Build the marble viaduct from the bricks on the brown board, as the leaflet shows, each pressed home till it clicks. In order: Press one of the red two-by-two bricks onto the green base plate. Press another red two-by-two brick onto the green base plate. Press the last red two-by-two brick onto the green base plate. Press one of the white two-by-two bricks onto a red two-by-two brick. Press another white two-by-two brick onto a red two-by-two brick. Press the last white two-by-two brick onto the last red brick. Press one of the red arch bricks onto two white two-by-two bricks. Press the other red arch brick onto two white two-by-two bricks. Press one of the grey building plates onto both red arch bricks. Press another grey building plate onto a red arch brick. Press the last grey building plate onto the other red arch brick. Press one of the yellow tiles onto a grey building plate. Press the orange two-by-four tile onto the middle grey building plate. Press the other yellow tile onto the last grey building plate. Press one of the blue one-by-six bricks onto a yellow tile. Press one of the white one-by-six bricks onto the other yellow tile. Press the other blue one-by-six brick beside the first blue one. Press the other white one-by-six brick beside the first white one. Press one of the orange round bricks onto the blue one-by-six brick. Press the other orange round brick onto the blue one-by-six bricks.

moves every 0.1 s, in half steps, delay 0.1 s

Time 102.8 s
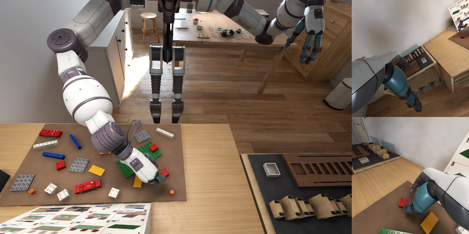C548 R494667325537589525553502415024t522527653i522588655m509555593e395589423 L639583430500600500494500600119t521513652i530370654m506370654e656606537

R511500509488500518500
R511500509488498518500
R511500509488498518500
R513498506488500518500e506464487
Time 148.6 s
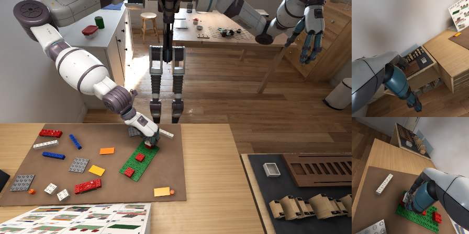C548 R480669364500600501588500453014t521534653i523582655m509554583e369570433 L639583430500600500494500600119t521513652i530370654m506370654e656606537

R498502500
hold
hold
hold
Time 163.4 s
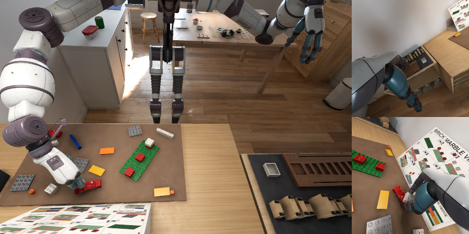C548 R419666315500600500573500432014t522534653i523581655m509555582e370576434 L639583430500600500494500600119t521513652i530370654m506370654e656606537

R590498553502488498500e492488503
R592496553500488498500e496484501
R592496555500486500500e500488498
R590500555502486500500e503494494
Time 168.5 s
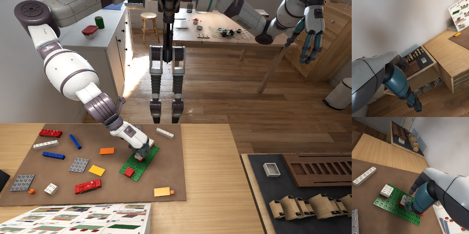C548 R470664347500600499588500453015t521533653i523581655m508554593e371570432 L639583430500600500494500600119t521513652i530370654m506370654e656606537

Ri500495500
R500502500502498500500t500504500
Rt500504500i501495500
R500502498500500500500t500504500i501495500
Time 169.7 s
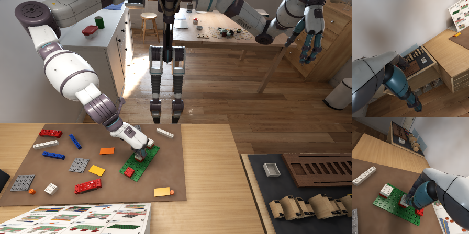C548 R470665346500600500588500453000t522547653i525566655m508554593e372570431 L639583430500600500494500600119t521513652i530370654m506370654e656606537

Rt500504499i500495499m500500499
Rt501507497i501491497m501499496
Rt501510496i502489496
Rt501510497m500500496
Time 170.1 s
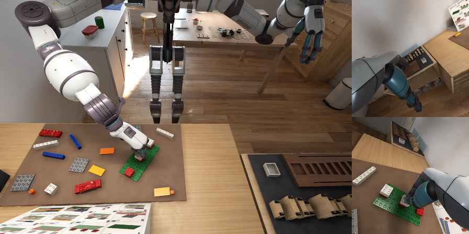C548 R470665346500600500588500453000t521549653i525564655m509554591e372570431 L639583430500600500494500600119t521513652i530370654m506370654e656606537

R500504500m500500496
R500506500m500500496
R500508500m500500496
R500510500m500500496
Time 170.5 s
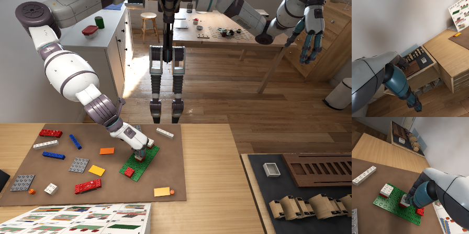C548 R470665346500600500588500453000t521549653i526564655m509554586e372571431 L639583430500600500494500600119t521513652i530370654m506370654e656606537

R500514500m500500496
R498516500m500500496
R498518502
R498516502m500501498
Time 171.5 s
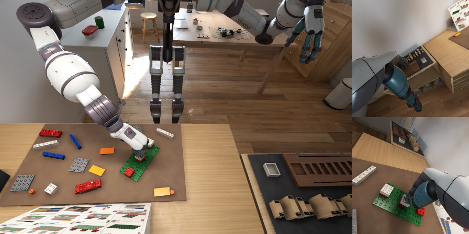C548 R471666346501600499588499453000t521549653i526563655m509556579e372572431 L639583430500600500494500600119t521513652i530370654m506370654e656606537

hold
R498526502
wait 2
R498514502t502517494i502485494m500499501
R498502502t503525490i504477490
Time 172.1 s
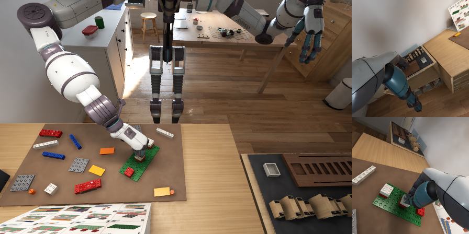C548 R471666346501600499588499453000t521549653i526563654m509556579e372572431 L639583431500600500494500600119t521513652i530370654m506370654e656606537

R498496500t504527489i505475489m500500501e498488498
R500492500t504526489i505474488
R500486500m500501499
R500484502m500500499
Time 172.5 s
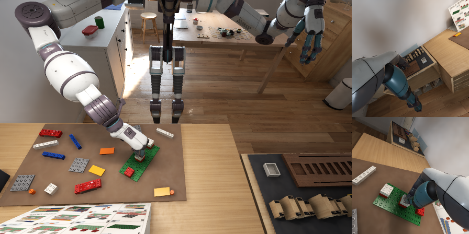C548 R471666346500600500588500453000t521550653i525563655m509556580e372571431 L639583430500600500494500600119t521513652i530370654m506370654e656606537

R500490500
hold
hold
hold
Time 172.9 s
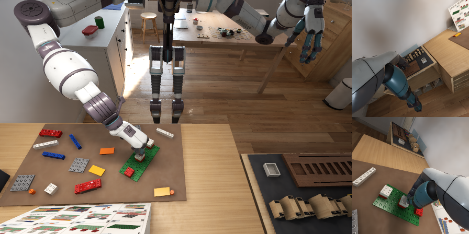C548 R471663346500600500588500453000t520550653i525563655m509556579e371570431 L639583430500600500494500600119t521513652i530370654m506370654e656606537

hold
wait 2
R500502502
hold
hold
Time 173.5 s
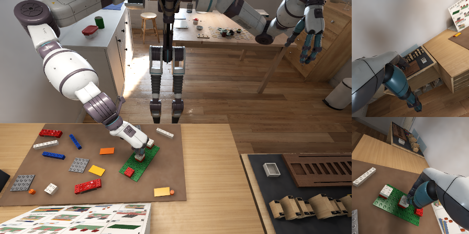C548 R471663346500600500588500453000t520550653i525563655m509556579e371570431 L639583430500600500494500600119t521513652i530370654m506370654e656606537

R498502500
hold
R492498497500504500500t504522491i504479490m500500501
R481492492500510500500t502505497i501496498m500499506
R457490481500522500500t501487500i498516500m500499511
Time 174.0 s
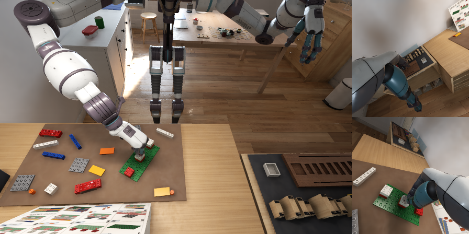C548 R470663346500600500588500452000t520550653i525563655m509556579e371570432 L639583430500600500494500600119t521513652i530370654m506370654e656606537

R430498471502536500500t501481501i497522500m500501509e474478517
R408504461500548500500t500482501m500500508
R398508457500554500500m500500503
R391510456500558500500t500496500m500500502
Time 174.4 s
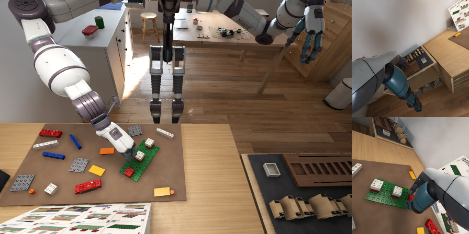C548 R459662341500600501577500436010t521537653i523579655m509555589e366566435 L639583430500600500494500600119t521513652i530370654m506370654e656606537

R391512454500558500500m500500502e477498521
R391510454498558502500e484500516
R391510452498558502500m500499501e488506514
R389508452498558502500e493512509
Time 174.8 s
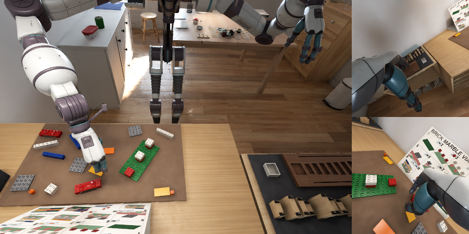C548 R436664332501600501544500410020t521530653i522586655m509555593e361565440 L639583430500600500494500600119t521513652i530370654m506370654e656606537

R389514454500558502500e499516504
R391510452498558502500e504514499
R393512453498556502500e511514493
R402512458498552502500e517514488
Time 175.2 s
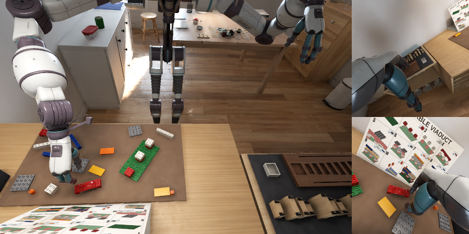C548 R410666320502600501497501400020t521530653i522586655m509554593e360567441 L639583430500600500494500600119t521513652i530370654m506370654e656606537

R414510463498546502500e520514483
R436514472499536504500e520514483
R459524483501522504500
R481524492500512502500
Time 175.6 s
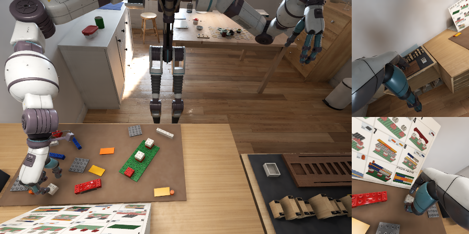C548 R391668313502600500465501406020t521530653i522586655m509554593e364570438 L639583430500600500494500600119t521513652i530370654m506370654e656606537

R492516497
R500510500
hold
R500504500
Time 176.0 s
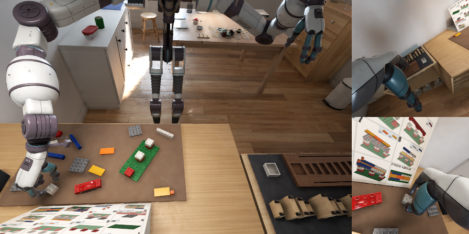C548 R389672312501600500460501409020t521530653i522586655m509554593e366572437 L639583430500600500494500600119t521513652i530370654m506370654e656606537

R500502500
hold
hold
hold
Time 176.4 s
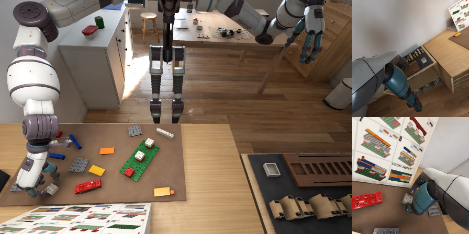C548 R389672311501600500460500408020t521530653i522586655m509554593e366573437 L639583430500600500494500600119t521513652i530370654m506370654e656606537

hold
R496512497
R491522495
R494526497
R496520499
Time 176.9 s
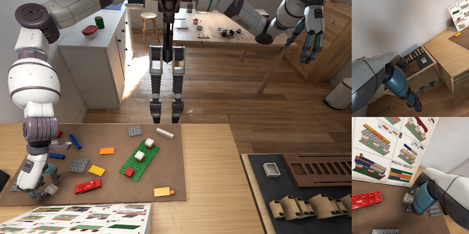C548 R388676311501600500460501408020t521530653i522586655m509554593e367574436 L639583430500600500494500600119t521513652i530370654m506370654e656606537

R498510498
R500504500
hold
hold
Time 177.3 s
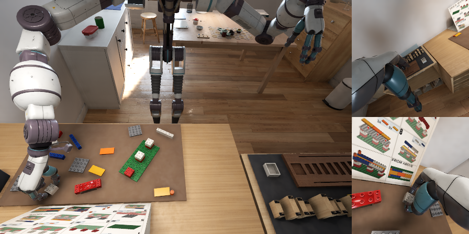C548 R387677311501600500460500408020t521530653i522586655m509554593e368576436 L639583430500600500494500600119t521513652i530370654m506370654e656606537

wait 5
Rt500504500i500497500
R500502498t500505500i500496500
Rt500505500i500496500
Rt500501500i501495500
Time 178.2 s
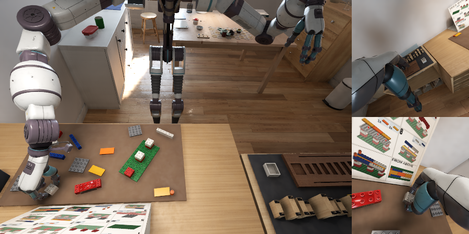C548 R387678311501600500460500408017t521532653i523584655m509554593e368576436 L639583430500600500494500600119t521513652i530370654m506370654e656606537

Rt500502499i500498499
Rt501505499i501495499m500500496
hold
Rt501506499m500499496
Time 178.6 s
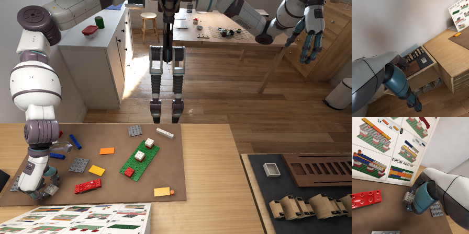C548 R387678311501600500460500408015t521533653i523582655m509554593e368576436 L639583430500600500494500600119t521513652i530370654m506370654e656606537

Rm500500496
R502492502m500500496
R504476503500498500500m500500496
R523462507500486500500i500495499m500500496e483474508
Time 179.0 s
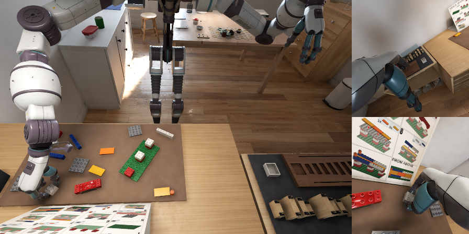C548 R387678311501600500460500408014t522534653i523582655m509554587e368576436 L639583430500600500494500600119t521513652i530370654m506370654e656606537

R552456513500468500500e479470509
R581462520500454500500e481474511
R598474524502444500500e489482506
R606482523502438498500e496484501
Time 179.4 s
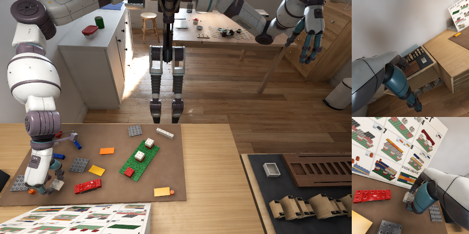C548 R398669313500600500479500402014t522534653i523582655m509554583e364570438 L639583430500600500494500600119t521513652i530370654m506370654e656606537

R608492524502436498500e505490493
R608492524500436498500e511494489
R610494526502438498500e516500486
R611498528502438498500e522508481
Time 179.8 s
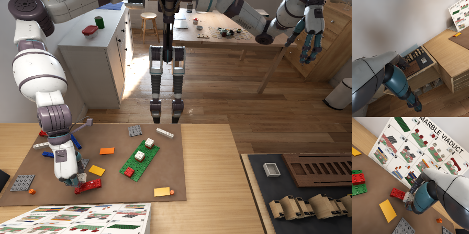C548 R420666318500600500525500403014t522534653i523582655m509554582e364568437 L639583430500600500494500600119t521513652i530370654m506370654e656606537

R611496528502436498500e528518480
R606496525502438498500e533526478
R598498524502444498500e537530477
R587502521502450498500e539532477
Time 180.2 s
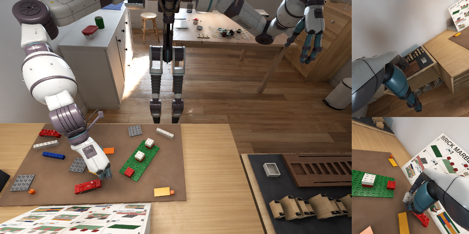C548 R443665324499600500565501424014t522534653i523582655m509554582e370570433 L639583430500600500494500600119t521513652i530370654m506370654e656606537

R573502517502458498500e538528479
R554508513502468498500e534524481
R538516509502478498500
R519514504502488500500
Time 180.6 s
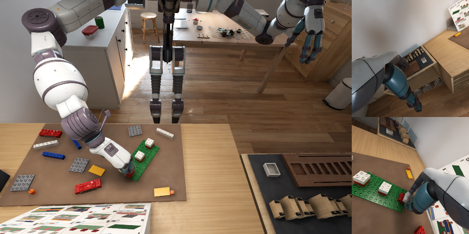C548 R458666328500600501584501446014t522534653i523582655m509554582e377576429 L639583430500600500494500600119t521513652i530370654m506370654e656606537

R508514503
R500508500
R500506500
hold
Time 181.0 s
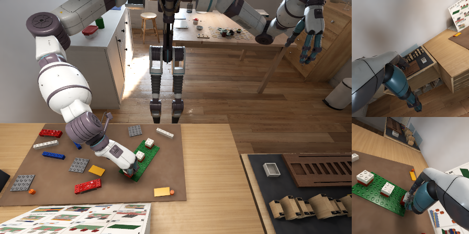C548 R461669328500600502588501453014t522534653i523582655m509554582e380578427 L639583430500600500494500600119t521513652i530370654m506370654e656606537

hold
R500502500
hold
hold
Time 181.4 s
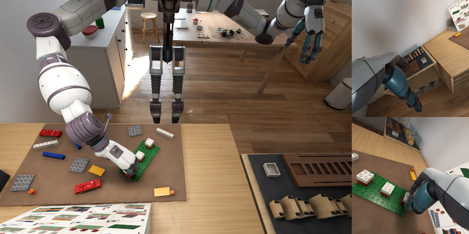C548 R461669328500600502588501452014t522534653i523582655m509554582e380578427 L639583430500600500494500600119t521513652i530370654m506370654e656606537

R500498500
hold
hold
hold
R500502500498498498500
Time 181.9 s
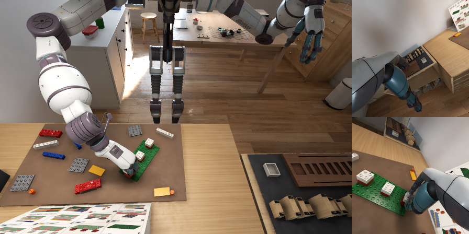C548 R461669328500600502588501452014t522534653i523582655m509554582e380578428 L639583430500600500494500600119t521513652i530370654m506370654e656606537

R500504502496498499500
R500506502
R500506500498500498500
R500506498
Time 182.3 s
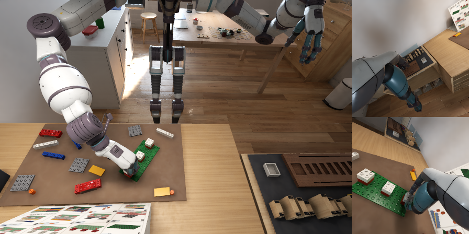C548 R461670329500600500588499453014t522534653i523582655m509554582e379579428 L639583430500600500494500600119t521513652i530370654m506370654e656606537

R500506500
R500502500
hold
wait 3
Rt500502500i500497500
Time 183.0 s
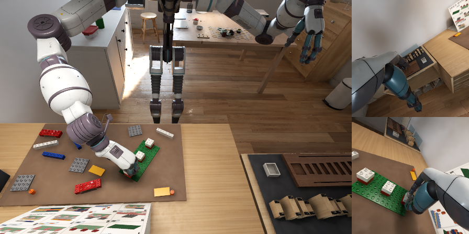C548 R461671329501600499588499453014t521534653i523583655m509554582e379580428 L639583430500600500494500600119t521513652i530370654m506370654e656606537

R500500500t500499500i500499500
R500498500i500501500
R500496500t500499500
R498488500t500499500i500501500
R500478500i500501500
R500472498t501498500i500502500
R500472500m500500502
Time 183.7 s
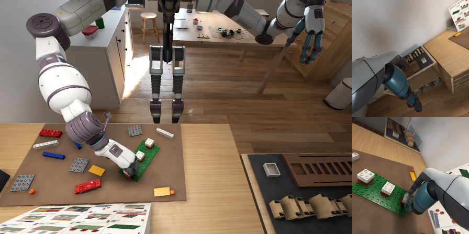C548 R461668329501600499588499453016t521532653i523584655m509554582e378579429 L639583430500600500494500600119t521513652i530370654m506370654e656606537

R500482500t500498500m500500506
Rm500500508
Rm500500507
Rm500500503
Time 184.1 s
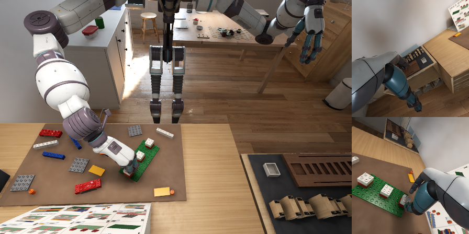C548 R461664329501600499588499453019t522530653i523586655m509554588e378577429 L639583430500600500494500600119t521513652i530370654m506370654e656606537

Rt500502500i500497500m500501503
Rt500505500i501494500
Ri501494500
Rt500504500i501494500
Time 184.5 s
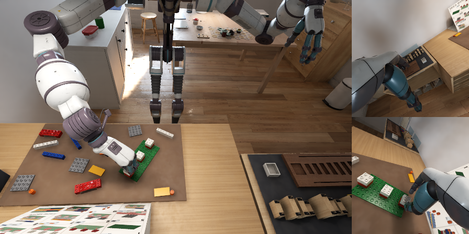C548 R461664328501600499588499453017t522532653i523583655m509554592e378577429 L639583430500600500494500600119t521513652i530370654m506370654e656606537

R502502500502500502500t500504500i500494500
Rt500504500i500494500
R502502500t499504500i500494500
Rt500504500i501494500
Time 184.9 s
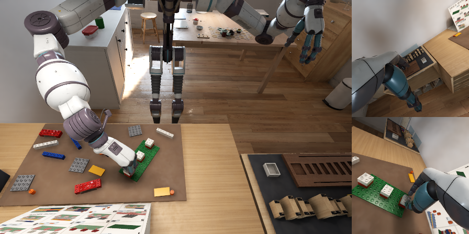C548 R461665328500600500588500453008t522537653i524576655m509555593e378577428 L639583430500600500494500600119t521513652i530370654m506370654e656606537

Rt500504500i501494500
Rt500505500i501494500
Rt500505500i501494500
Rt500505500
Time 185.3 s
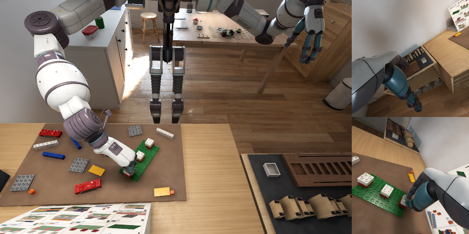C548 R461665329500600500588500453000t522541653i525570655m509555593e378577428 L639583430500600500494500600119t521513652i530370654m506370654e656606537

Rt500505500
Rt500505500i500499500
R500504500t500505500
R500506500t500503499i500497499m500500499
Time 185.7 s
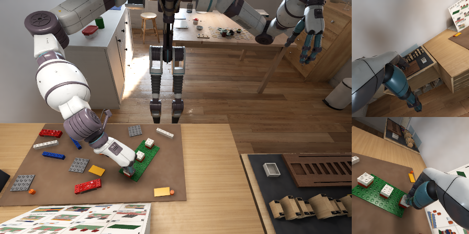C548 R461665329500600500588500453000t522547654i525564655m509555593e378577428 L639583430500600500494500600119t521513652i530370654m506370654e656606537

R500510500t500505498i501492498m500500497
R500510498t501508497i502487496m500499496
R500512500t501505498i502491497m500500496
R498514500m500500496e504500498
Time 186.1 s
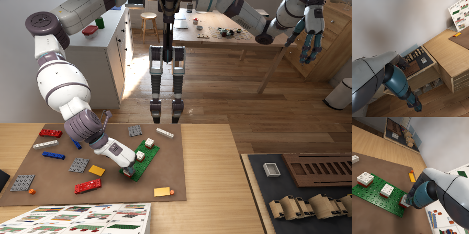C548 R461666328500600500588500453000t521547654i525564655m509555590e379578428 L639583430500600500494500600119t521513652i530370654m506370654e656606537

R498516500m500500496e504500498
R498516500t500507498i501491497m500500496e502504498
Rt500509498i501491497m500500496
Rt500510497i501490496m500500496
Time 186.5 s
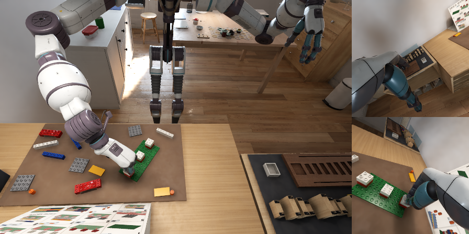C548 R462666328500600500588500453000t522547653i526563655m509555585e379577428 L639583431500600500494500600119t521513652i530370654m506370654e656606537

R498516500t501510497i502489496m500500496
Rm500501497
Rm500501498
R498520500m500501498
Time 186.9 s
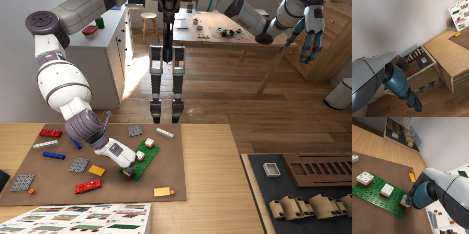C548 R462666328500600500588500453000t522548653i526563655m509555580e379577428 L639583431500600500494500600119t521513652i530370654m506370654e656606537

R498526500
hold
hold
hold
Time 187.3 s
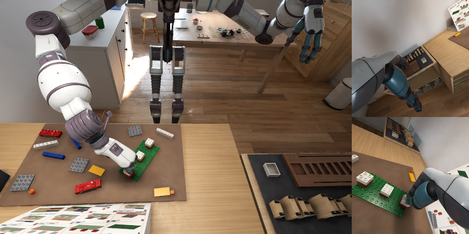C548 R462666328500600500588500453000t522548653i526564655m509556579e379578428 L639583431500600500494500600119t521513652i530370654m506370654e656606537

hold
R496530501
R496534501
hold
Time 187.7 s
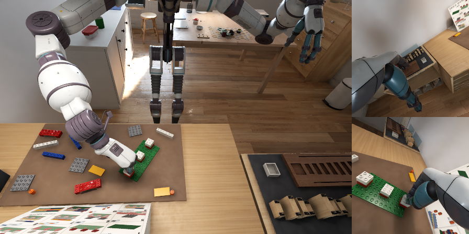C548 R462667328500600500588500453000t522549653i526564655m509556579e380577428 L639583431500600500494500600119t521513652i530370654m506370654e656606537

R496534501
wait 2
R496518502t502515495i503481493m500500501
R496504502t503523491i505473488
R498498500t503524491i505471487
